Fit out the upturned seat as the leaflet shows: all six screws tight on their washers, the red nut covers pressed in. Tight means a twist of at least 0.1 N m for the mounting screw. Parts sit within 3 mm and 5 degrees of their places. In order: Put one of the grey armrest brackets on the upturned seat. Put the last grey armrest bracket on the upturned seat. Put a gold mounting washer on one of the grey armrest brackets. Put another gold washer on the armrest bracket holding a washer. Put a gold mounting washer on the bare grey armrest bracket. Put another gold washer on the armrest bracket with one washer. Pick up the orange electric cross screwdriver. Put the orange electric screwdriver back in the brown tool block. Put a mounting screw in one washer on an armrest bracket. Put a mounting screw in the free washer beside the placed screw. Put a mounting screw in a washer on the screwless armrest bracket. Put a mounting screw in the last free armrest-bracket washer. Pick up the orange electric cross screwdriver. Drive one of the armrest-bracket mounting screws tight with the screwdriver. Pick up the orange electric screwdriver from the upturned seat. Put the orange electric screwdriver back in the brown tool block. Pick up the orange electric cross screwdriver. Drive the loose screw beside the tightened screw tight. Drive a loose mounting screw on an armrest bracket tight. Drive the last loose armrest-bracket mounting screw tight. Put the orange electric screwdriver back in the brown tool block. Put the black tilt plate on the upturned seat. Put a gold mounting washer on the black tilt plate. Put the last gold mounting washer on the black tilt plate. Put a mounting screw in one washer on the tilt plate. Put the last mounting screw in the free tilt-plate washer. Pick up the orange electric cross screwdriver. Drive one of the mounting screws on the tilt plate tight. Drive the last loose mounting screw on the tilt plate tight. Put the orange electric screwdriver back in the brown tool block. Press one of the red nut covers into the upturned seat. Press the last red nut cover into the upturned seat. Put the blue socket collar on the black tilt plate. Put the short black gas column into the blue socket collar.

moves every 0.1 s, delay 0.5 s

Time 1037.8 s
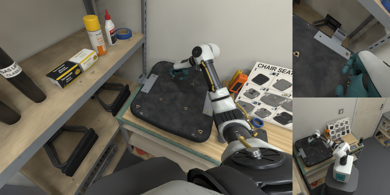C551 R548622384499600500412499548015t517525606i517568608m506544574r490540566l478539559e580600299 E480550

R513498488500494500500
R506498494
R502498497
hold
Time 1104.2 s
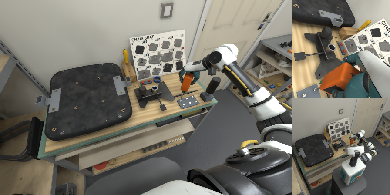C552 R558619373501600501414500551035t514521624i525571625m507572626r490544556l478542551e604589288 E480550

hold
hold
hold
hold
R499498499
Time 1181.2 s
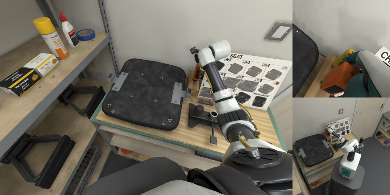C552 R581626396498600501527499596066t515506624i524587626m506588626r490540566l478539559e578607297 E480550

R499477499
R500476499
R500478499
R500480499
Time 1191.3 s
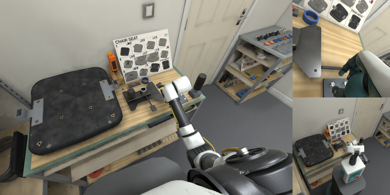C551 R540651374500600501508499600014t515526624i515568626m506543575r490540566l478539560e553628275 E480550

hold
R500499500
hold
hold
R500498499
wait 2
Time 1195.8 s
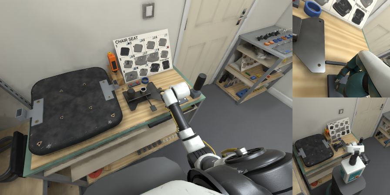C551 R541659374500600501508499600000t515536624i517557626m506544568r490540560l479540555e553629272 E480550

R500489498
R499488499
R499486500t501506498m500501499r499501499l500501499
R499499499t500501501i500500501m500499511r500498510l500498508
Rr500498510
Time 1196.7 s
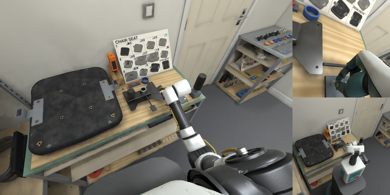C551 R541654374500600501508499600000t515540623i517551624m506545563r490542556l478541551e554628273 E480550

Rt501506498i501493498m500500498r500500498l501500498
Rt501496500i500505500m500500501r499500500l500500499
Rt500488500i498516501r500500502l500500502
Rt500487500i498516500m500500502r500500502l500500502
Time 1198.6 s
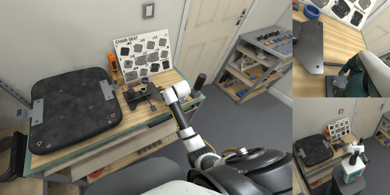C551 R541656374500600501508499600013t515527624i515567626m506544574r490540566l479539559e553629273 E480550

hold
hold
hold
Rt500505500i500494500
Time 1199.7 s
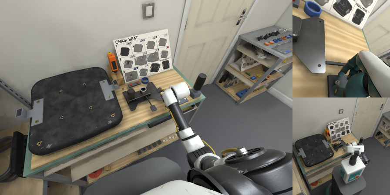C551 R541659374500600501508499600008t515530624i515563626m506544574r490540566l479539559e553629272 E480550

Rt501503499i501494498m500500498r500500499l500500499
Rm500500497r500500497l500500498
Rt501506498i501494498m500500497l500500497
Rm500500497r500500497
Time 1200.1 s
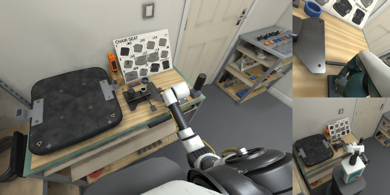C551 R541659374500600501508499600002t515533624i516557626m506544574r490540566l479539559e553629272 E480550

Rm500500497r500501498l500501498
Rr500501498
hold
hold
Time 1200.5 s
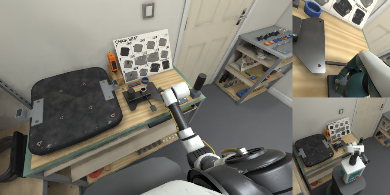C551 R541659374500600501508499600001t515534624i516556626m506544573r490540565l479539558e553629272 E480550

hold
hold
hold
R498498499
hold
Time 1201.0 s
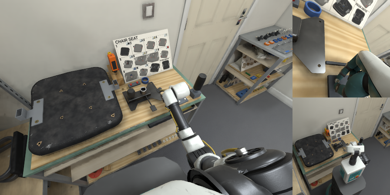C551 R541659374500600501508499600000t515535624i516556626m506544569r490541561l478540555e553629272 E480550

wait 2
Rt500502499i500497499
Rt501500500i500499500
Rt500498500i500502500
Rt500496500i499504500
Rt500495500i499504499
Rt500497500i499505500
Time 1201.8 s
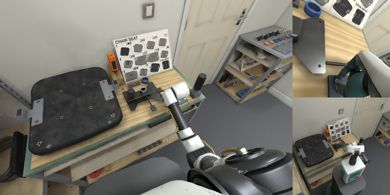C551 R541659374500600501508499600000t515535624i516556626m506544569r490541561l478540555e552629272 E480550

R500499499t501500500i500504500m500500502r500500502l500500502
Rm500499503r500499503l500499503
Rm500499503
R498498499m500500502r500500502
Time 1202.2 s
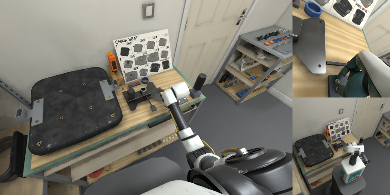C551 R541659374500600501508499600003t514533624i516558626m506544569r490541561l478540555e552629272 E480550

R497498499m500500502r500500502l501500501
Rm500501502
R498498500
Rl500500501
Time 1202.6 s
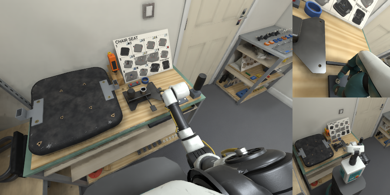C551 R541659374500600501508499600007t515531624i516562626m506543571r490541563l478540557e553629272 E480550

hold
hold
Rt500503501i500494500
hold
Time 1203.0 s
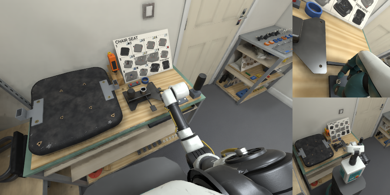C551 R540659374500600501508499600007t515531624i516563626m506543573r490540565l479539559e552629272 E480550

Rt500504500i500494499
Rt500506500i501493500
Rt500504500i501495500
Rt500504499i501495498m500500499r500500499l500500499
R499499499i501495497m500500497r500500498l500500497
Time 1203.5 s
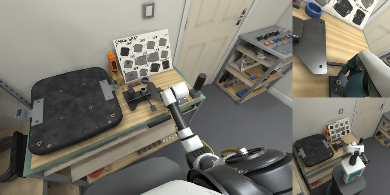C551 R540659374500600501508499600005t515532624i516561626m506544574r490540566l479539560e552629273 E480550

Rt501505498r500500497
Ri500497498m500500497r500500497
Ri500497499m500500497l500501498
hold
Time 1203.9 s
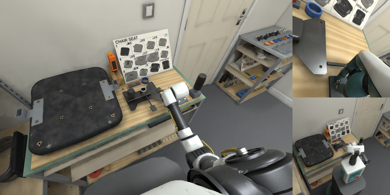C551 R540659374500600501508499600000t515535625i516556627m506544574r490540566l479539560e552629273 E480550

Rm500500498r500501498
hold
hold
hold
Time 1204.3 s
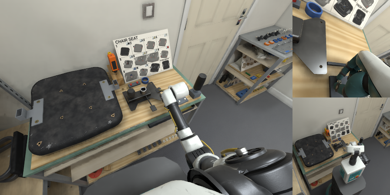C551 R540659374500600501508499600000t515535624i516556625m507544571r490540563l479539557e552629272 E480550

hold
hold
hold
hold
hold
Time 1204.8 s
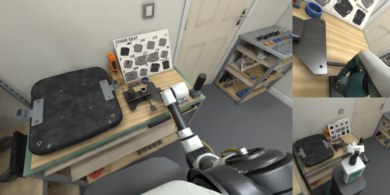C551 R540659374500600501508499600000t515535624i516557625m507544569r490541561l478540555e552629272 E480550

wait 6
R499497499
hold
R500496499
hold
R500496499
hold
hold
hold
R499497499
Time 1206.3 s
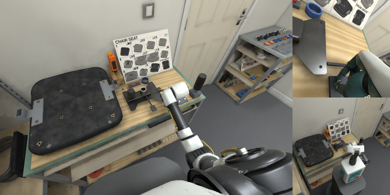C551 R540659374500600501508499600000t515535624i516557625m507544569r490541561l478540555e552629273 E480550

R499496499
R499495499
R499494500
R499493500
R499492499
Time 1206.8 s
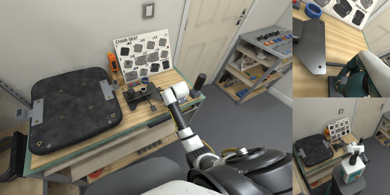C551 R540658374500600501508499600000t515535624i516557625m507544569r490541561l478540555e552629273 E480550

R499491498
R499489498
R500487499
R500485499i501495499
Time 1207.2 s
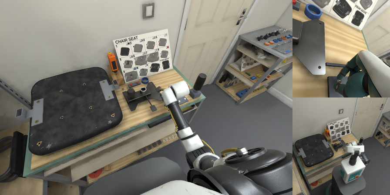C551 R540657374500600501508499600000t515535624i516557625m507544569r490541561l478540555e552629273 E480550

R500483500
R500482499t499502501i500499501m500500506r500499506l501499504
R499502499i500498501
Rt499503500
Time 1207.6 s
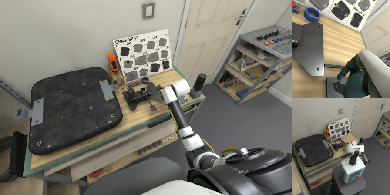C551 R540654374500600501508499600000t515536624i516556625m507544569r490541561l478540555e552629274 E480550

Rt500501499l500500501
Rt500505498i501494498m500500498r500500498l500500499
Rm500500497r500500497l500500498
Rm500500497l500500497
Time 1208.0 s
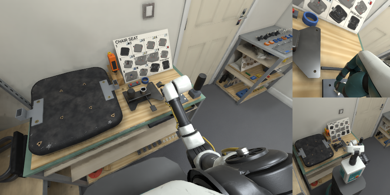C551 R540648374500600501508499600000t516539624i517553625m507544570r490541562l479540556e553628276 E480550

Rm500500497r500500498
Rt500501500i500502500m500499500
Rt500487503i499517503m499500517
Rt499470503i500536503m498517542r499500501l500500501
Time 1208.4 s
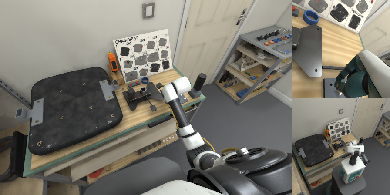C551 R540651374500600501508499600000t515539624i517552626m507544574r491540566l479539559e552628275 E480550

Rt500457501i505546500m499550551r500500502l500500502
Rt501465498i506533498m501562536r500500502
Rt501474495i506516497r500500502l500500502
Ri504510497m501521500
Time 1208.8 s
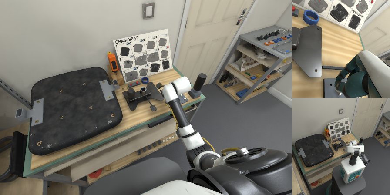C551 R540651374500600501508499600000t515539624i517552626m507543571r491540563l479539556e552628275 E480550

Rt500493498i502507498
hold
hold
hold
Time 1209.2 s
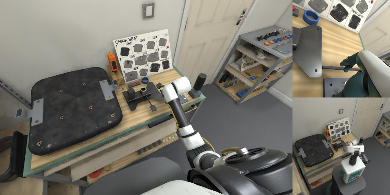C551 R540651374500600501508499600084t515497626i521598627m506595626r490540565l479539558e552628275 E480550

R503498501501503500500t500507501i500493501m500492500
R508499503501506500500t500512501i500488501m500487500
R513499505502510500500t500514501i500487500m500487500
R516499507502513499500t500513500i500488500m500487500
R518498508502516499500t500513500i500488500m500488500
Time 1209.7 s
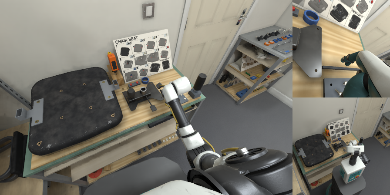C551 R540651374500600501508499600096t515487623i524606624m506606625r490540566l478539559e552628275 E480550

R519498508503517499500t500513500i500487500m500488500
R520499508503517499500t500513500i500488500m500488500
R520501508502516499500t500511500i500488500m500488500
R519502508502514499500t500510500i500488500m500488500
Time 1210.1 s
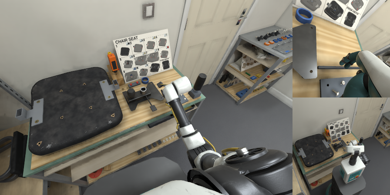C551 R543651375500600502516498599080t515499624i524594625m506594625r490540566l478539559e554628275 E480550

R517504508502512499500t500509500i500493500m500490500
R514506506501510500500t500508500i500495500m500495500
R510505504500507500500t500503500i500497500m500497500
R505502502t500499500i500499500m500499500
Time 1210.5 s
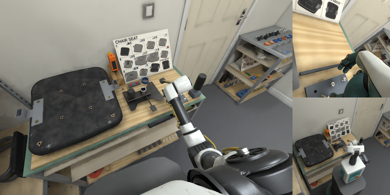C551 R551651379502600505538494592050t515514624i524579625m506580625r490540566l478539559e554627277 E480550

Rt500503499i500498499m500497499r500501499l500500499
Rt500499500i501500500m501500500r500500501l501500500
Rt500504500i500498500m500499500r500500499
Rt500503500r500500498l500500498
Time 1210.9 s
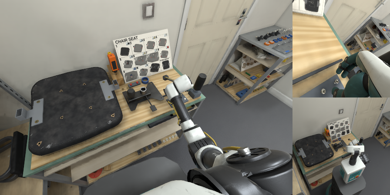C551 R559653382503600507554492584027t515525624i524568625m506567625r490540566l478539559e555625280 E480550

R500500499m500499500r500500497l500500497
R501502499t500499500i500501500m500501500r500500501l500500501
R501504499l500500502
R501505498
R500506498l500500501
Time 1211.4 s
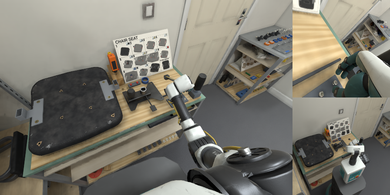C551 R560654383504600507556493583022t515528624i524565625m506565625r490540565l479539559e555625281 E480550

R500505499
R500504500
R500503499
hold
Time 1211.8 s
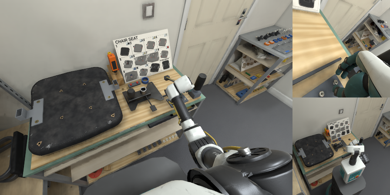C551 R561656383504600506556493583022t515528624i524566625m506566625r490540565l479539559e555625281 E480550

hold
R499498499
hold
hold
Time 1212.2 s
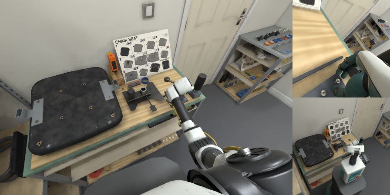C551 R561659383504600506556493583023t515528624i524566625m506566625r490540566l479539560e555625280 E480550

Rt500504500i500496500m500496500
hold
Rt500504500i500496500m500496500
Rt500504500i500495500m500495500
hold
Rt500503500i500495500m500495500
Rt500504500i500495500m500495500
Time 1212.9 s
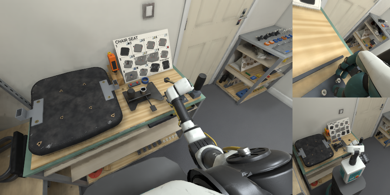C551 R561659383504600506556493583021t515528624i524565625m506565625r490540566l479539560e555626280 E480550

Ri500495500m500495500
Rt499504500i500495500m500495500
Rt500501500i499499500m500499500
Rt500506498i499498499m500498499r500500498l500500499
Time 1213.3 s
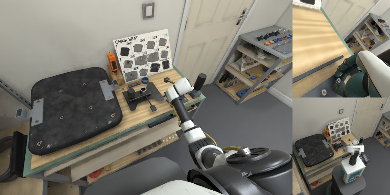C551 R561659383504600506556493583010t515534624i524559625m506559625r490540566l479539560e555626280 E480550

Rm500499498r500500497l501500497
Rt501508498i499496499m500496498
Rr500500497
Rt500506499r500500497l500500498
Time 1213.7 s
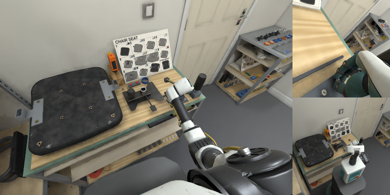C551 R561659383504600507556493583003t515536625i524554626m506554626r490540566l479539560e555626280 E480550

Rl500500498
hold
Rr500501499l500501498
hold
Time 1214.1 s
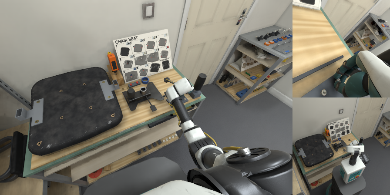C551 R561659383504600506556493583002t515537624i524555626m506555625r490540563l479539557e555625280 E480550

R499498499
R500497499r499501499
R500496499
R500496499
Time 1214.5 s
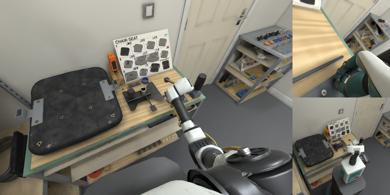C551 R561659383504600507556493583002t515537625i524554626m506554625r490540560l479540554e555626280 E480550

R500496499
hold
hold
hold
hold
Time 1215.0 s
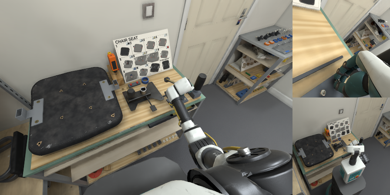C551 R561658383504600507556493583002t515537625i524554626m506554625r490541559l479540553e555625280 E480550

hold
hold
hold
hold
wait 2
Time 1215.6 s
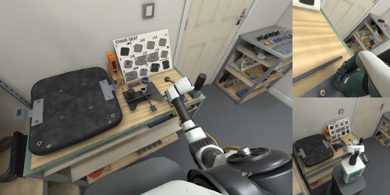C551 R561658383504600506556493583002t515537625i524554626m506554625r490541559l479540553e555625280 E480550

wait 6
Rm500498499
hold
R499497499
R499496499
R499495499
R499495499
R499494499
R499493499
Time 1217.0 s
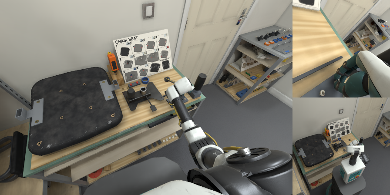C551 R561658383504600506556493583002t515537625i524554626m507554625r490541559l479540553e555625280 E480550

R499491499
R499490499t501507498m499497499
R499488499
R499486499
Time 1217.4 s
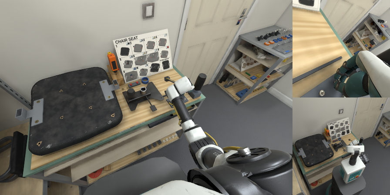C551 R561657382504600506556493583002t515537625i524554626m507554625r490541559l479540553e555625280 E480550

R499487499
hold
hold
R499498499
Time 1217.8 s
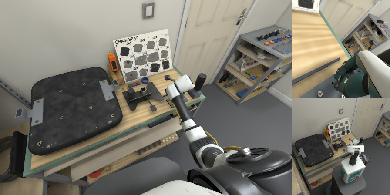C551 R561654382504600506556493583001t515537625i524554626m506554626r490541559l479540553e556625281 E480550

hold
R498497499
R495490498500498500500
R491482498500495500500
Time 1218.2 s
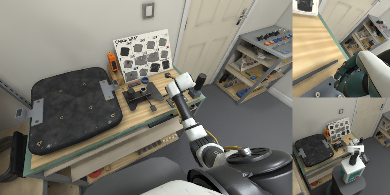C551 R561651382504600506556493583001t515538625i524554626m506554626r490541559l479540553e556625282 E480550

R486474497500491500500
R481469497500487500500
R478472496500484500500
R477479495500483500500
R476485495500482500500
R476488495500482500500
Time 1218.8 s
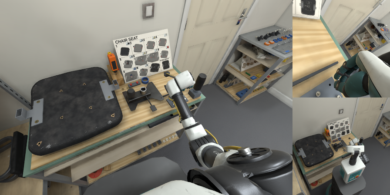C551 R559646382503600507552493585001t515538625i524554626m506554626r490541559l479540553e556624282 E480550

R476491496500482500500
R476493496500482500500
R477494496500482500500
R478495495500482500500
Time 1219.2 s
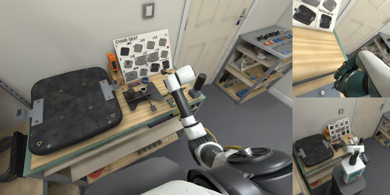C551 R550637381502600507532492595001t516538625i524554626m506554626r490541559l479540553e555624283 E480550

R479495495500482501500
R479495495500481501500
R480494496500482500500t500506498
R479494496500482500500
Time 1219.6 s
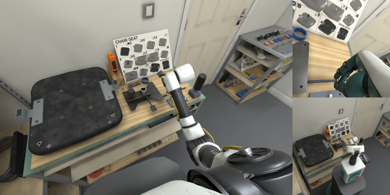C551 R540634380501600507506493600001t516538625i524554626m506554626r490541559l479540553e553625283 E480550

R478495496500482500500
R478495497500482501500
R479496496500482501500
R479496496500482500500
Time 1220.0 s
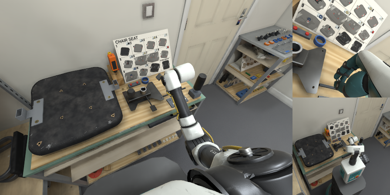C551 R531632379498600507480493598001t516538625i524554626m506554626r490541559l479540553e552625283 E480550

R478496496500482500500
R478495496500482500500
R478495495500482500500
R478495496500482500500
